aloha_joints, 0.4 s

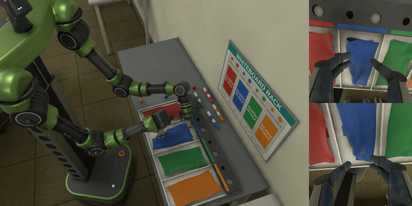R joints -21 18 94 43 -109 101, 503 15 106, 0 0 -100, 44 -90 0, 42, tips 0 -30 145, 12 29 147, -12 29 146. L joints -8 26 81 33 -83 127, 648 87 105, 0 0 -100, 44 -90 0, 42, tips 0 30 145, 12 -29 147, -12 -29 146. Torso joints 609. Base. Camera 643 -651 1227, -14 61 -78, 99 15 -6
[-0.132, 0.459, 1.411, 0.568, -1.453, 2.208, 0.33, 0.000, 0.030, 0.145, 0.012, -0.029, 0.147, -0.012, -0.029, 0.146, -0.362, 0.311, 1.636, 0.750, -1.911, 1.755, 0.33, 0.000, -0.030, 0.145, 0.012, 0.029, 0.147, -0.012, 0.029, 0.146, 0.609, 0.000, 0.000, 0.000]

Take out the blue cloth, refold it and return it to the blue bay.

[-0.100, 0.393, 1.441, 0.551, -1.397, 2.234, 0.34, 0.000, 0.030, 0.145, 0.012, -0.029, 0.147, -0.012, -0.029, 0.146, -0.390, 0.300, 1.576, 0.732, -1.898, 1.653, 0.34, 0.000, -0.030, 0.145, 0.012, 0.029, 0.147, -0.012, 0.030, 0.146, 0.609, 0.000, 0.000, 0.000]
